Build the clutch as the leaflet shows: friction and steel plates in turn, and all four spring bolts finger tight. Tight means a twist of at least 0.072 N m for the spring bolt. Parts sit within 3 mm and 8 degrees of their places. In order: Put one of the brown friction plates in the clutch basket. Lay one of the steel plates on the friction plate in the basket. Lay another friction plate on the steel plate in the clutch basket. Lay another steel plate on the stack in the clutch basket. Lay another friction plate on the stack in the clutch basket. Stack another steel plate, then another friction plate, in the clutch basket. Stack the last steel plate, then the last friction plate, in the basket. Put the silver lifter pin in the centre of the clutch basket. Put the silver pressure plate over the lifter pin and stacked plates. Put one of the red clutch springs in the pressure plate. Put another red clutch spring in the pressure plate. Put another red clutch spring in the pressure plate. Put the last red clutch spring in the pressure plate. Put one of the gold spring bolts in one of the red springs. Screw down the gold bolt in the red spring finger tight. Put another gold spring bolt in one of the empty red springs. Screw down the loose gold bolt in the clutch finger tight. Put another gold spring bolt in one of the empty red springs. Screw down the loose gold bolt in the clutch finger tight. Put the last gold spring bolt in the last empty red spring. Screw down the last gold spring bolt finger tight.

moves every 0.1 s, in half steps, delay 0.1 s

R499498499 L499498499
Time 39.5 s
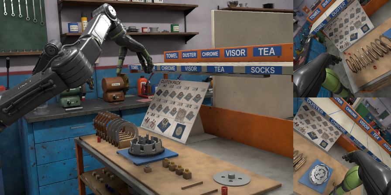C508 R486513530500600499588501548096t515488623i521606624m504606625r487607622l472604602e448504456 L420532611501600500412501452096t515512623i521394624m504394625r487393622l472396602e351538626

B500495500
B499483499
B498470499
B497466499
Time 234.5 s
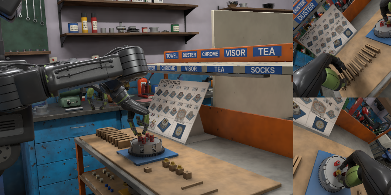C508 R489572539500600500596500530007t514531624i516563626m507543570r490541562l479540556e488503458 L441555602500600500403500476021t515471625i524435626m506436625r490459566l479461559e343515616

R500500500501412501500m500500502r500500502l500500502e512502425
R500500497501432501500m500500502r500500502
R500498497503468500500m500500502r500500501
Rl500499501
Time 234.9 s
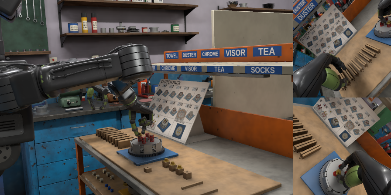C508 R489572539500600499567500574008t514530624i515563626m507543572r490540566l478540559e489504448 L441555602500600500403500476021t515471625i524435626m506436625r490459566l479461559e343515616

hold
hold
R500498497500500500500
R500498497500498500500
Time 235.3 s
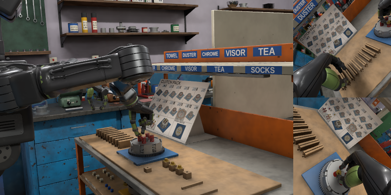C508 R489573539500600500564500577008t514530624i515563626m507544574r490540566l478539560e490504447 L441555602500600500403500476021t515471625i524435626m506436625r490459566l479461559e343515616

R500498497500484500500
R497498497500470500500
R497498497500458500500
R500498497499450501500
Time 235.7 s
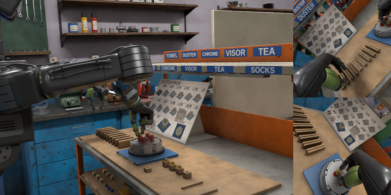C508 R489572539500600500555500584008t514530624i515563626m507544574r490540566l478539560e490504445 L441555602500600500403500476021t515471625i524435626m506436625r490459566l479461559e343515616

R500500497500446500500e500500486
R500498497500448500500
R499496499501468501500
hold
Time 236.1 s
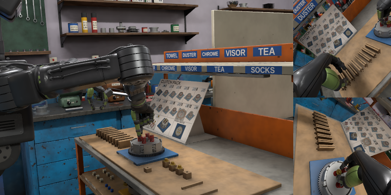C508 R489573539500600499519501598008t514530624i515563626m507544574r490540566l478539560e490504442 L441555602500600500403500476021t515471625i524435626m506436625r490459566l479461559e343514616

R497498497501498499500
hold
R500498497
Rt500504500i500495500
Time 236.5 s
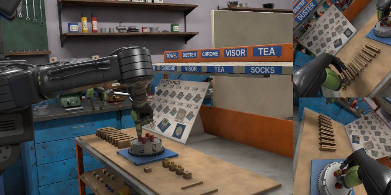C508 R489573539500600500514500599008t514530624i515563626m507544574r490540566l478539560e490505441 L441555602500600500403500476021t515471625i524435626m506436625r490459566l479461559e343514616

hold
Ri501494500
Rt501499500
Rt501506498i501493497r500500499
Rt501507498i501493497m500500498r500500497l501501498
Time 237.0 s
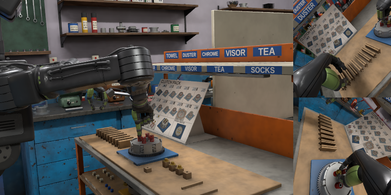C508 R489572539500600500514500599004t515532624i516559626m507544574r490540566l478539560e490505441 L441555602500600500403500476021t515471625i524435626m506436625r490459566l479461559e343514616

Rt501508498i501493497m500500497
Rt501508498i501493498m500500497r500500497l501500497
R499498496500504500500t501509498i501492498m500500497r500500497l500500498
R500500497500520500500t501509497i502491497m500500497l500500498
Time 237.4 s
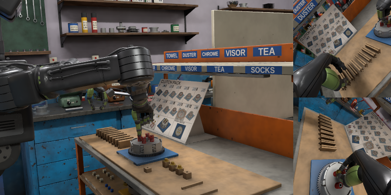C508 R489572539500600500514500599000t515535624i516556625m507544571r490540563l479539557e490505441 L441555602500600500403500476021t515471625i524435626m506436625r490459566l479461559e343514616

R500502497500536500500t501510497i502489496m500500497r500501498l500501498
R500502497500540500500t502512496i502489496m500500497r500501498l500501498e498490513
R499502496500538500500t502513496i501488496r500501498l500501498
R500500494500540500500t504515495i502488495m500500498r499501498l500501498
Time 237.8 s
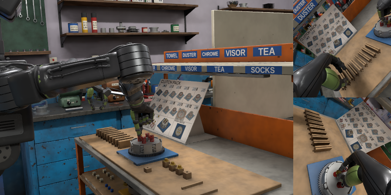C508 R489572539500600500538500593000t513535624i517555625m507544567r490541560l479540554e490503443 L441555602500600500403500476021t515471625i524435626m506436625r490459566l479461559e343514616

R502502496500542500500t505516495i502486495m500500498r499501498
R502502496500542500500i503485494l500501499
R500502494500542500500t507518494m500501498r500501498l500500499e496494531
R500502494499542501500
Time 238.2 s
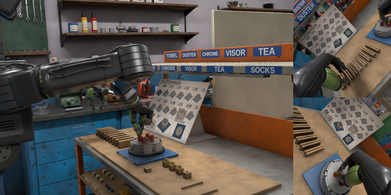C508 R489572539500600501564499577000t511535624i518554625m507544565r490542558l478542552e489503446 L441555602500600500403500476021t515471625i524435626m506436625r490459566l479461559e343514616

R499502496497542500500
R499502496499542499500
R497502494500538500500t510518494m500500499l500501499
R499502496499524501500
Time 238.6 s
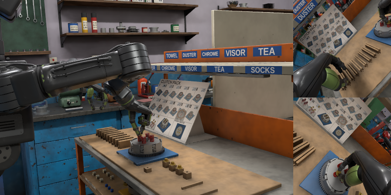C508 R489572539501600501585499553000t510536623i519554625m507545563r490543557l478541552e489502453 L441555602500600500403500476021t515471625i524435626m506436625r490459566l479461559e343515616

Rt512517494i500485493
hold
R496502498
Rt509513495i502490496
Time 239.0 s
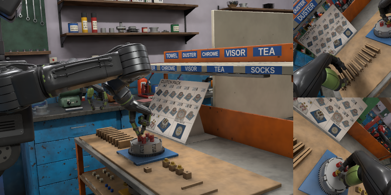C508 R490572538500600500588500547000t512536623i517553624m507545563r490543556l478542551e488503455 L441555602500600500403500476021t515471625i524435626m506436625r490459566l479461559e343515616

Rt503504499i501497499
Rt499499500i500501500
Rt500497500i500503500
Rt501496500i500504500
Rt501497500
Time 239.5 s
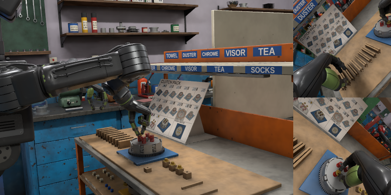C508 R489573539500600500588500547002t511534623i517556624m507545563r490543556l478542551e488503455 L441555602500600500403500476021t515471625i524435626m506436625r490459566l479461559e343515616

hold
hold
hold
R499496496500494500500i499501500
R499494496500484500500
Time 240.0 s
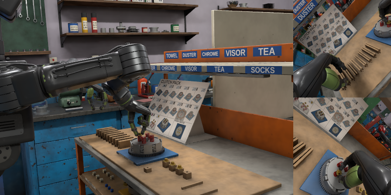C508 R489573539500600500588500548005t511531623i517558624m507545563r490543556l478542551e488503455 L441555602500600500403500476021t515471625i524435626m506436625r490459566l479461559e343515616

R500496497500456500500e504494466
R500498500501434499500m500500501
R500498497503452500500t502500500i500502500m500500502r500498503l500499501
Rt503499501i500503501m500499507r500497504l501497503
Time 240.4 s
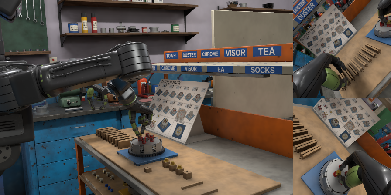C508 R489572539500600500567500574006t511531623i516559624m507545563r490543556l478542551e489502449 L441555602500600500403500476021t515471625i524435626m506436625r490459566l479461559e343515616

R499498499i499503501m500499504r500499506l501498506
R497498500500500500500m499499507r500500504l501499504
R499498499500502500500t501500500r500500502
R500498497500516500500m500500505r500500502l500500502
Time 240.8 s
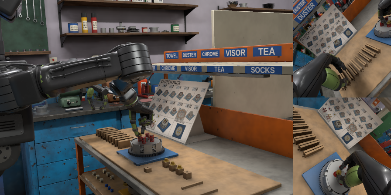C508 R489572539500600500565500576008t514530624i515563625m506543571r490541563l479540556e489503447 L441555602500600500403500476021t515471625i524435626m506436625r490459566l479461559e343515616

R500498494500534500500r500500502
R499498496500558500500r500500502
R497498497500572500500r500500502l500500502e490494562
R497498497501548499500
